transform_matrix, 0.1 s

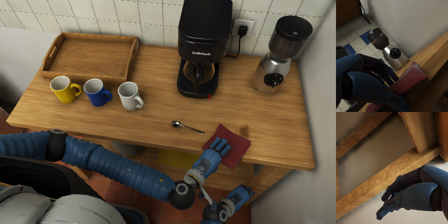R 319 -635 615, 21 -37 -91, 70 -59 40, 15, tips 15 27 144, 23 56 142, 6 56 142, -11 57 138. L 392 -507 846, 60 -36 -71, -63 33 -70, 59, tips 15 -5 143, 23 -79 142, 6 -79 142, -11 -80 138. Camera 29 -385 1667, 53 11 -84, 17 -99 -2
right matrix: 0.685 0.699 0.206 0.319 0.716 -0.593 -0.368 -0.635 -0.135 0.400 -0.907 0.615; gripper: 0.015; thumb: 0.015 0.027 0.144; index: 0.023 0.056 0.142; middle: 0.006 0.056 0.142; ring: -0.011 0.057 0.138
left matrix: -0.489 -0.629 0.604 0.392 -0.871 0.328 -0.365 -0.507 0.032 -0.705 -0.709 0.846; gripper: 0.059; thumb: 0.015 -0.005 0.143; index: 0.023 -0.079 0.142; middle: 0.006 -0.079 0.142; ring: -0.011 -0.080 0.138

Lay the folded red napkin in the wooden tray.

right matrix: 0.685 0.699 0.206 0.319 0.716 -0.593 -0.368 -0.635 -0.135 0.399 -0.907 0.615; thumb: 0.015 0.026 0.144; index: 0.023 0.057 0.142
left matrix: -0.488 -0.627 0.607 0.402 -0.872 0.325 -0.366 -0.511 0.032 -0.708 -0.705 0.846; thumb: 0.015 -0.004 0.143
